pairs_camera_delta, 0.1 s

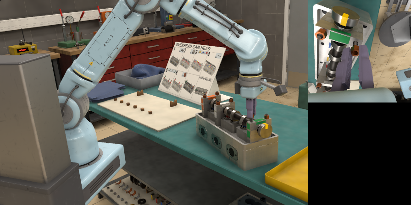R 284 31 943, 9 95 31, -59 30 -75, 12. Base. Camera 535, -9 -94 -32

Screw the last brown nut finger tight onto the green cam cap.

position x=+0 y=+3 z=+1 rotation rx=+0.1 ry=+0.0 rz=+0.1 grip=-12 | base forward=+0 left=+0 turn_left=+0.0
